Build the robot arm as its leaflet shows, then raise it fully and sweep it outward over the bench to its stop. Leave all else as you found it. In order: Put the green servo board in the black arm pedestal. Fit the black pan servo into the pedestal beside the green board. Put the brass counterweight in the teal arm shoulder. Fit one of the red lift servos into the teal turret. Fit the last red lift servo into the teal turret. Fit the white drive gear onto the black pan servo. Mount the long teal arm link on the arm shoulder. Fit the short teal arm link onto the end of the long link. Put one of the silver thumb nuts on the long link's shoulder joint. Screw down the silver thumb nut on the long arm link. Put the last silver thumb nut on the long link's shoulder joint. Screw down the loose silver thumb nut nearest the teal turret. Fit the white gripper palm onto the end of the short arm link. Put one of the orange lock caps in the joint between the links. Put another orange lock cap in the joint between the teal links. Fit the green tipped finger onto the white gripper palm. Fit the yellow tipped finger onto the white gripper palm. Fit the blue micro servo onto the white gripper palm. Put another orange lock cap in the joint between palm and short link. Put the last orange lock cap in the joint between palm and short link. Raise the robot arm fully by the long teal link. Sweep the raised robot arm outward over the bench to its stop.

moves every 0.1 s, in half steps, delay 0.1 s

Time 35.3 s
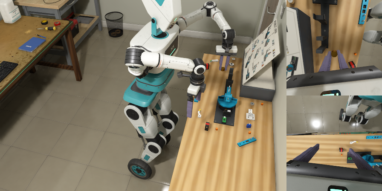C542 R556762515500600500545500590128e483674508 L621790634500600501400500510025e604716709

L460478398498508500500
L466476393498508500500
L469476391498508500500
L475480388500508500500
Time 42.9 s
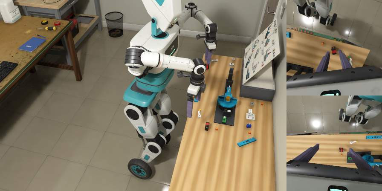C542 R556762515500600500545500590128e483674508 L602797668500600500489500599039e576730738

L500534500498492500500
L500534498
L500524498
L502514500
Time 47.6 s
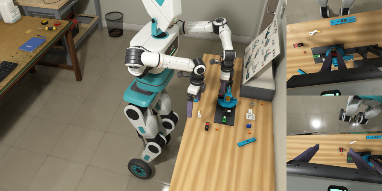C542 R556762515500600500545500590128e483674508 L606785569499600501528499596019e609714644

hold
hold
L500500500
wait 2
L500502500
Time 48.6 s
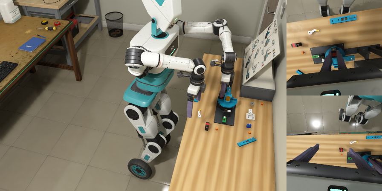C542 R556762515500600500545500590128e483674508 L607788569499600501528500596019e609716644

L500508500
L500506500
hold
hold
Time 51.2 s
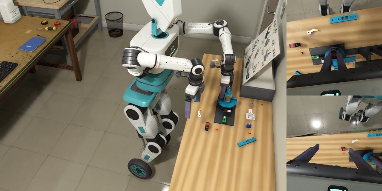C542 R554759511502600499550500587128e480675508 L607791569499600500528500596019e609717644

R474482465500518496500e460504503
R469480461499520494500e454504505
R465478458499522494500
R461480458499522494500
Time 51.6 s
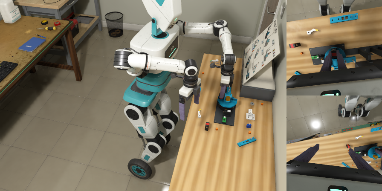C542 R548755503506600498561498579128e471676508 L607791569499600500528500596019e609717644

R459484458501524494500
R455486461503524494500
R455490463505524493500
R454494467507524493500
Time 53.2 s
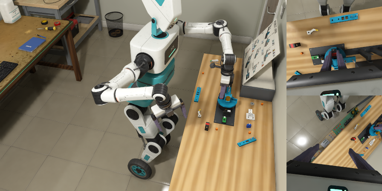C542 R527761490524594522589469533128e442719498 L607791569499600500528500596019e609717644

R524510517505496506500e537536474
R526504517501494506500e541526475
R526500515499494506500e544520477
R526496513499494506500e546514479
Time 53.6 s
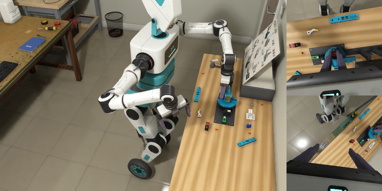C542 R532763493519595526589472536128e450726493 L607791569499600500528500596019e609717644

R525492511495494509500e546502481 Le498498500
R523490509493494509500e544494483 Le498498500
R521486508491494507500e541492487
R519482504489494507500e537486492
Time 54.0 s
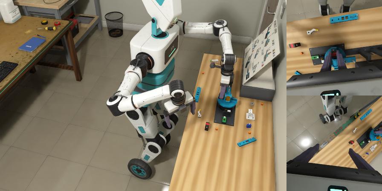C542 R537761496512597522589479541128e460728489 L607791569499600500528500596019e609717644

R516482502489496507500e535480492
R512480501487498508500e530478495
R510480499487498508500e530480495
R510478497489498505500e528478497
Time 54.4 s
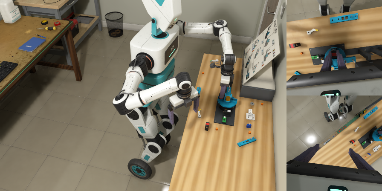C542 R541757496506599513588488545128e468724487 L607791569499600500528500596019e609717644

R508482497489500505500e522476499
R504482498489500505500e518480500
R504484498491500505500e518482500
R502486496492500503500e512484501
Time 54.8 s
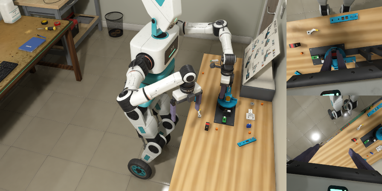C542 R542753495502600505589496546128e473719487 L607791569499600500528500596019e609717644

R502488496494500503500
R500492498494500501500
R500496500
hold
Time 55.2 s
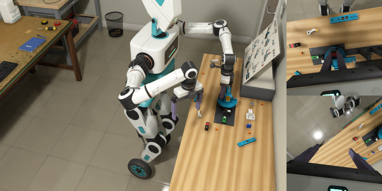C542 R542751495501600500589500546128e475717487 L607791569499600500528500596019e609717644

hold
R500500500500500502460 L500496500500502500515
R500500500500500502460 L500496500500502500514
R500500500500500500460
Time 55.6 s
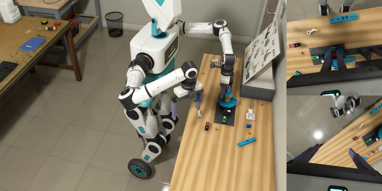C542 R542750495500600500589500546127e476716487 L607791569499600500529500596019e609717644

R500500500500500498460
R500500500500500500460 L498500502
R500500500500500500461
hold
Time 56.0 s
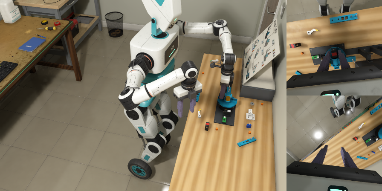C542 R542750495500600500589500546046e476716487 L607790569499600500529500596033e609717644

hold
R500500500
R507506505500506500500 L500490500
R515516510500514500500 L502476502
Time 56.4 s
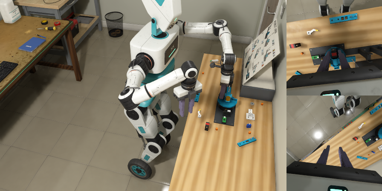C542 R543750495501600500589500545038e476717487 L607790569499600501529500596033e609717644

R524526517500522500500 L503462510500498500500
R533536526500530500500 L507456523
R546550537500536500500 L516456553500494500500
R556562546500538500500e544496499 L523462580500488500500
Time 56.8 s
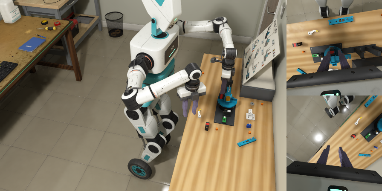C542 R549757500500600500596500528038e479717486 L608782573499600500528500596033e610713646

R562566549500538500500 L529470595500484500500
R562568549502538500500 L531474599500484502500e509484598
R564572547502538498500 L532474603502484502500
R566574545500536498500 L532476605502484500500
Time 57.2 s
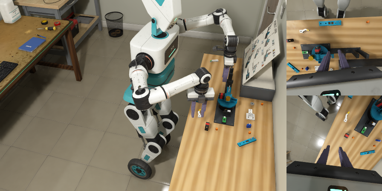C542 R562772510499600500600501499038e491717487 L614775594499600499517501599033e613709666

R563572543500536498500 L530478605502486500500
R559570542500538498500 L530478603502486502500
R550562535500532498500 L530478601502486502500
R539552526500522498500e542512511 L530480603502486500500e474502588
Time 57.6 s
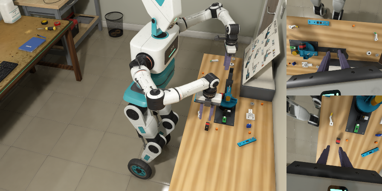C542 R575788520499600500596501472038e505720489 L620770617499600500505500600033e611709688

R526540515e525510507 L530482605502486500500
R513532509502504498500e515510504 L530482605502486500500
R506520503 L532484603502484500500
R500512502 L532486601502484500500
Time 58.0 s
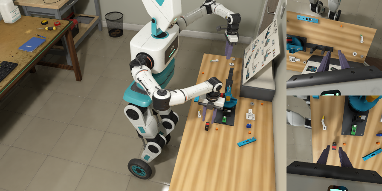C542 R580796523499600500593501464038e512723491 L627766640500600500495500600033e604711708

L533486599502484500500
L533486597502482500500
R500500498 L526488586502484500500
L520488570502486500500
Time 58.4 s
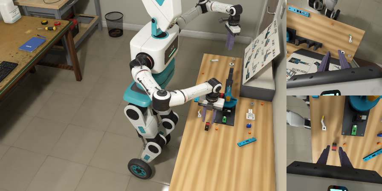C542 R580797524500600501593500464038e512724491 L633763661499600500482500598033e595716721

L514492551502490500500
L510496533500492500500
L504500518
L501500506
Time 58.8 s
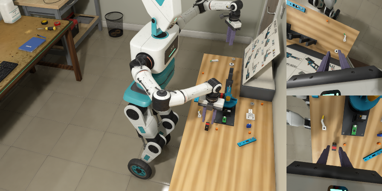C542 R580797523500600501593500464038e512724491 L636761671499600499475501597033e591718726

L500500500502500500500
hold
hold
R500512500498496500500
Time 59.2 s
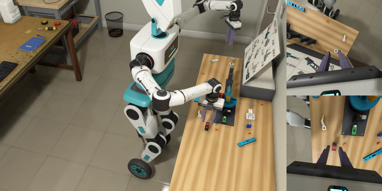C542 R580797523500600501593500464038e512724491 L636761672499600500475500597033e591718726

R500526498498492500500
R500536498
R502534498500498500500 L500500500
R502524498
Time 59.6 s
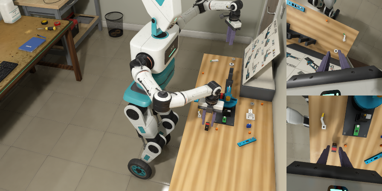C542 R580803523500600500595500468038e513726491 L636761671499600500475500597033e591718726

R500514500
hold
hold
hold
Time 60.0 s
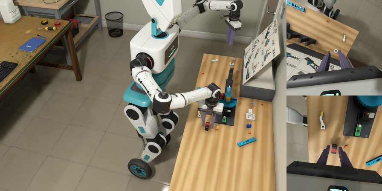C542 R580806523500600500595500468038e513727491 L636761672499600500475500597033e591718726

R500500500500500500462
hold
hold
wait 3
R500494500
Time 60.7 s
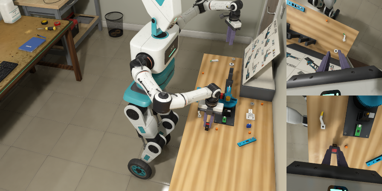C542 R580806523500600500595500468019e513727491 L636761672499600500475500597033e591719726

R500482500
R502470500
R500466500
R500468500
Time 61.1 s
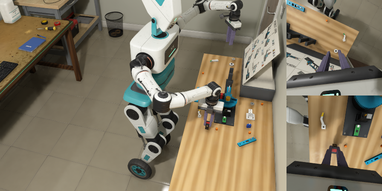C542 R580802523500600500595500468019e513726491 L636761672499600500475500597033e591719726

R500476500
R500488500
R500494500
R500498500
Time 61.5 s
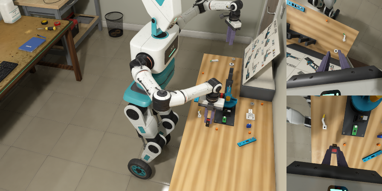C542 R580797523500600500595500468019e512724491 L636761672499600500475500597033e591719726

hold
hold
R512496499500508500500
R526492499500518500500
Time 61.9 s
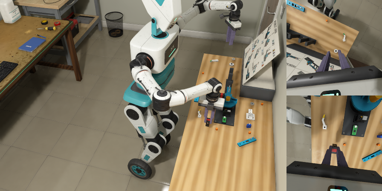C542 R580797523500600500594500467019e512724491 L636761672499600500475500597033e591718726

R540488501500532500500
R553486504500542498500
R572478512500554498500
R589470522500564498500e578480547
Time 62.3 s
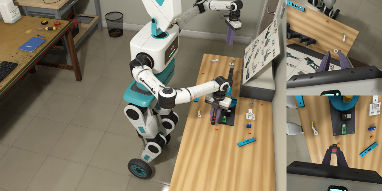C542 R590794524500600500582500443019e519723494 L636761672500600500475500597033e591718726

R596466533500566498500
R593468542498566498500
R587468553498566498500
R582468567500564498500
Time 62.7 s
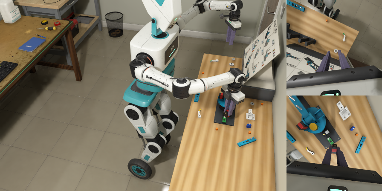C542 R610787532499600500544500410019e537719507 L636761672500600500475500597033e591719726

R573466578500566498500
R562468585500568498500
R549472591498566498500
R534482589498560498500
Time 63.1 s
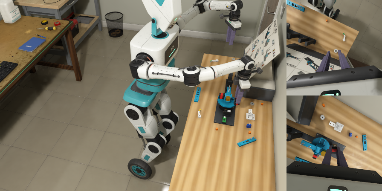C542 R625780549500600500495500400019e551717526 L636761672500600500475500597033e591719726

R516504571500538498500
R501526546500516498500
R493536523
R491532509
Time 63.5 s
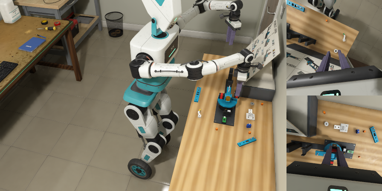C542 R627782563500600499471499404019e556717538 L636761672499600500475500597033e591719726

R492522501502500500500
R494514499
hold
R500502500
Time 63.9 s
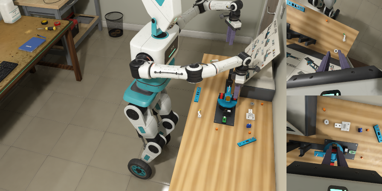C542 R626787563501600500471500404019e556719535 L636761672499600500475500597033e591719726

hold
hold
R498500500
R498502500
R498506500500500502500
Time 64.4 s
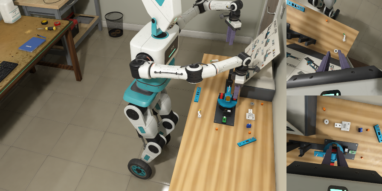C542 R626787564501600500471500404019e556719535 L636761672499600500475500597033e591719726

R498510500
R500510500
R500508500
hold
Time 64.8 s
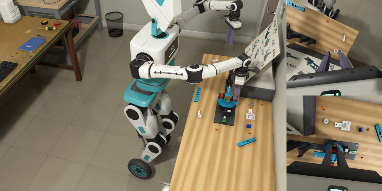C542 R625789563500600500471500404019e556720535 L636761672499600500475500597033e591719726

hold
R500500500
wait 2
R500504500
R502508502
R502512502
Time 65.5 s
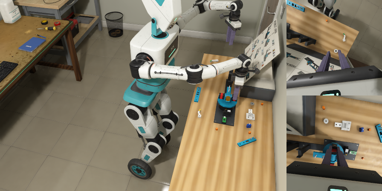C542 R625790563500600500471500404019e556721535 L636761672499600500475500597033e591719726

R500512502
R500512500
R502514500
hold
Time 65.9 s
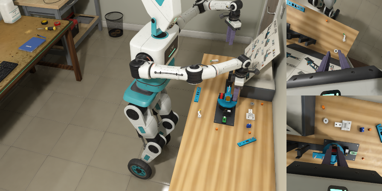C542 R625791563499600500471500404019e556721535 L636761672500600500475500597033e591719726

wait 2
R502508500
R502500500
R502498500
hold
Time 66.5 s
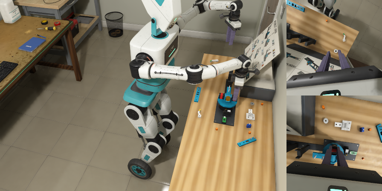C542 R625791563499600500471500404019e556721535 L636762672499600500475500597033e591719726

R502496500
hold
hold
R502496500500500498515 L500500500500500500516
R502496500500500498514
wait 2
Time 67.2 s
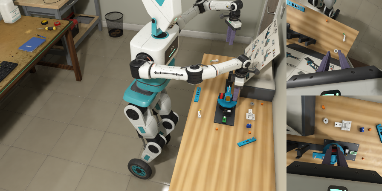C542 R625791563499600500471500404019e556721535 L636761672499600500475500597033e591719726

hold
hold
hold
hold
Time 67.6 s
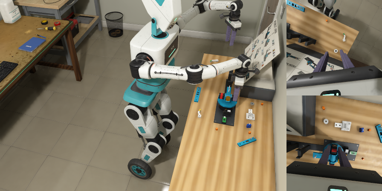C542 R626790563500600500471500404033e556721535 L636761672499600500475500597049e591719726

R498494500 L502506502500502500500
R498482500 L506518501500506500500
R496466496 L513532505500510500500
R487452491 L517546508500514500500
R467446472 L523564509500516498500e495508507
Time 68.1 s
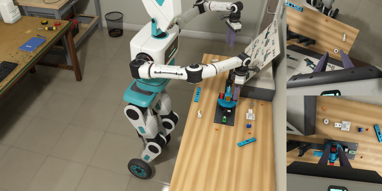C542 R625786563500600500471500404033e555719534 L637765672499600500479500598049e591720726

R441448444 L527580509500518498500
R425454428 L531590509500518498500
R419462427 L533596510500518500500
R417470427 L532590512500516500500
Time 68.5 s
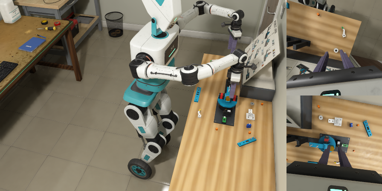C542 R614775553501600500471500404033e546712520 L643782674500600500492500600049e591723727

R417476423e421484428 L525574509500514498500
R416480419 L517558504500510498500
R414482417 L508542503
R414484417 L504528502
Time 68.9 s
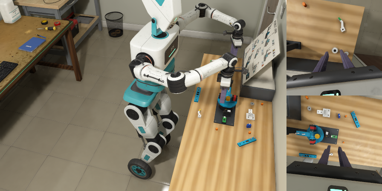C542 R597769536501600500471500404033e528709503 L649799676499600500502500600049e593726725

R416484417 L502516502
R414484417 L500506500
R412484419 L500502500
R411486422
